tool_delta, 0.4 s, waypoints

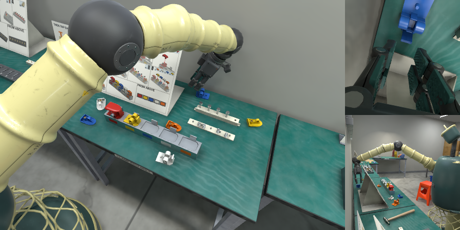R 108 564 654, -40 91 13, -30 0 -95, 32. Base. Camera 637, 1 77 64, 100 -1 0

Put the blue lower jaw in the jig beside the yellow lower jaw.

R511498526500500500500 B500500500
